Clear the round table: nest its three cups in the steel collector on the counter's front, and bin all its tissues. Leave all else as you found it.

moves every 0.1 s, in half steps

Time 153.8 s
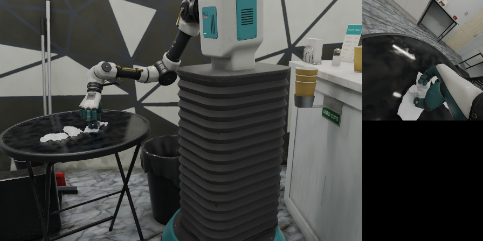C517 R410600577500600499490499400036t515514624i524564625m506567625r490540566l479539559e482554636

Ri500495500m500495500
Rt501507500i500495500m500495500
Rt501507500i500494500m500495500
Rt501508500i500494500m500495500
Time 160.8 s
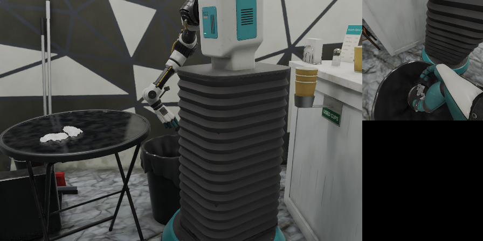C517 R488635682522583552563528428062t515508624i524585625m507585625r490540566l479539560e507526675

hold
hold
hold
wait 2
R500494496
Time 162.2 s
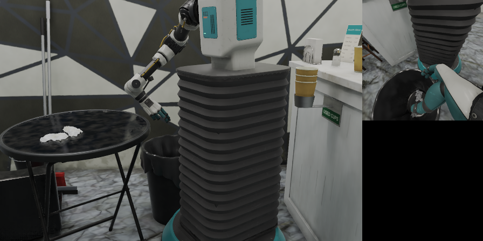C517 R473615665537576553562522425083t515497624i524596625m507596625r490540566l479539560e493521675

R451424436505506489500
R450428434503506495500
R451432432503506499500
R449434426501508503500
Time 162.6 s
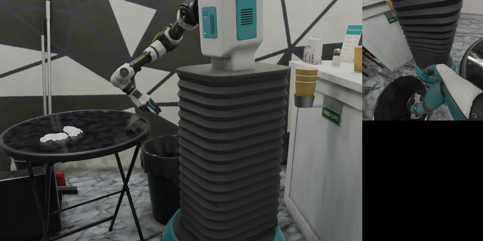C517 R463600651543573554560521423083t515498624i524596625m507596625r490540566l479539560e485519672

R449440422499512506500
R449448422497514510500
R448458419497518516500
R444464418495522520500
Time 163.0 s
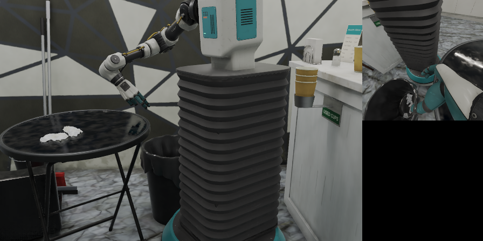C517 R451589634542577548550525417083t515498624i524596625m507596625r490540566l479539560e479521669

R441472420494526522500
R437480423492528521500
R437488427491528522500
R438492430493528523500
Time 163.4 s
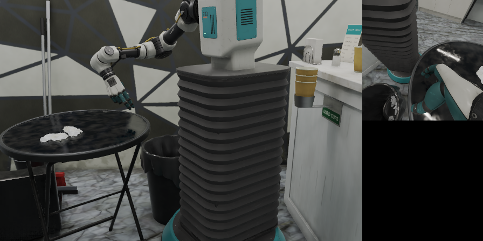C517 R438585617538585536529526408083t515497624i524596625m507596625r490540566l479539560e476528663

R439494433493528523500
R439496433491530522500
R438496435491530522500
R438498435491530522500
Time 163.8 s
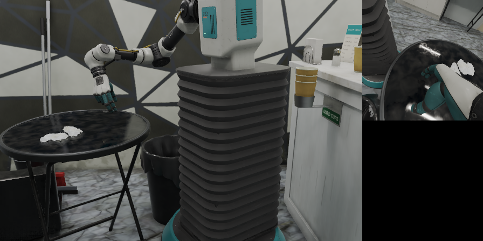C517 R424585602530592524504523403083t515498624i524596625m507596625r490540566l479539560e474537654

R438500435490530520500
R440500435490530520500
R438500435492530521500
R438500435492532521500
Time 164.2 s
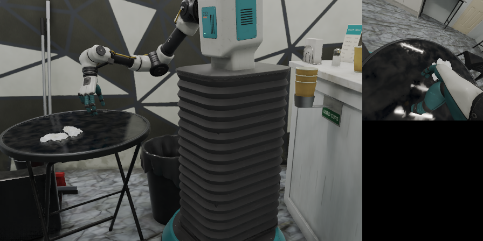C517 R411585590522597513482517403083t515497624i524596625m507596625r490540566l479539560e472546641

R441502434490532520500
R441506434493532519500
R442508432494532517500
R443510430494534517500
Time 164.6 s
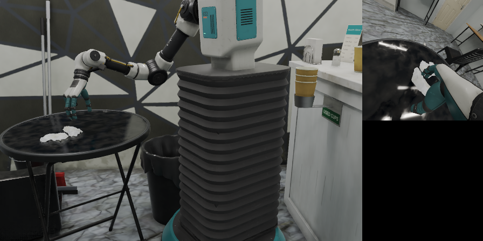C517 R396587573511599502455506411083t515498624i524596625m507596625r490540566l479539560e472553624

R450512429496534518500
R457512433499530515500
R471510446501522512500
R483506463500514509500
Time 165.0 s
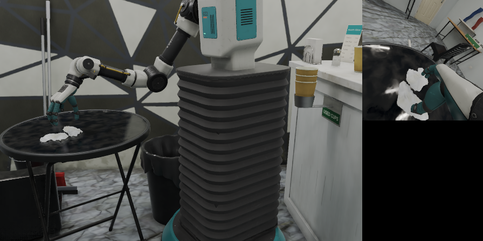C517 R386589559501600498437499422083t515498624i524596625m507596625r490540566l479539560e472557606

R493504483
R498498495501502503500
hold
hold
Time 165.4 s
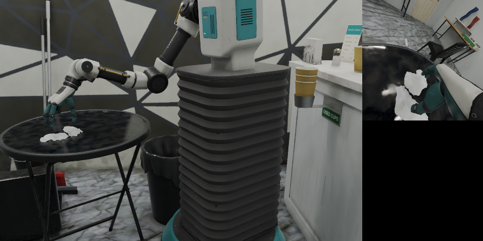C517 R384590556499600499435498424083t515498624i524596625m507596625r490540566l479539560e473557603

hold
hold
R504498500
R505498503
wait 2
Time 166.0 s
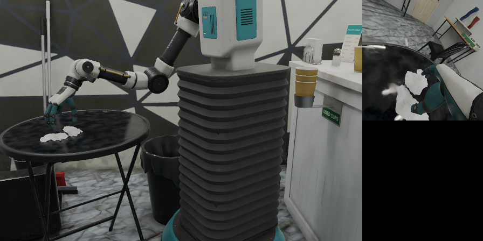C517 R385590557499600499435498424083t515498624i524596625m507596625r490540566l479539560e473558603

hold
R503510499
R504526502
R507542503
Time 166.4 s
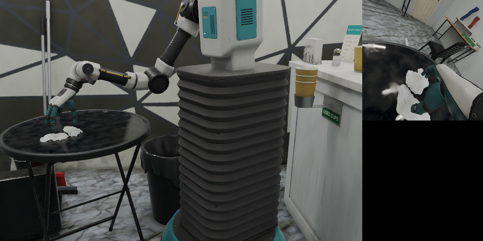C517 R385593557499600499435498424083t515498624i524596625m507596625r490540566l479539560e474558603

R506546505
R505534503499500502500
R502518501
R503506499
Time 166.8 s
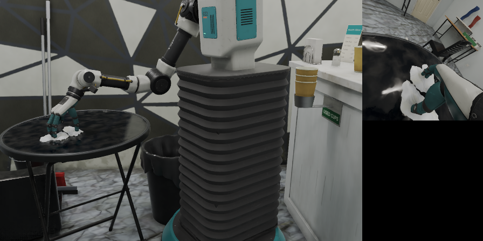C517 R385601557498600498435497424084t515497624i524596625m507596625r490540566l479539560e476559603

hold
hold
R502504501t501507500i500494500m500495500
hold
